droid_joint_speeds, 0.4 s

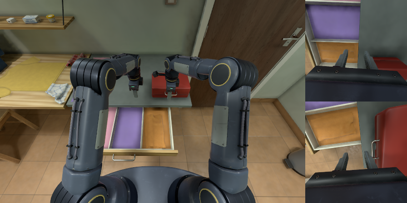R joints -13 52 1 70 -22 64 -62, 578 -100 933, 0 0 -100, 100 -6 0, 45. L joints -25 56 -23 67 -1 63 97, 590 99 933, 0 0 -100, 100 -7 0, 45. Torso joints 529. Base. Head 0 52. Camera 50 0 1536, 61 0 -79, 0 -100 0

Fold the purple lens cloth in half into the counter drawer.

[0.03, 0.05, 0.03, -0.11, -0.01, 0.05, -0.13, 0.59, -0.01, 0.01, -0.02, -0.01, 0.02, 0.01, 0.08, 0.59, 0.000, 0.000, 0.000, 0.000, 0.00, 0.00]
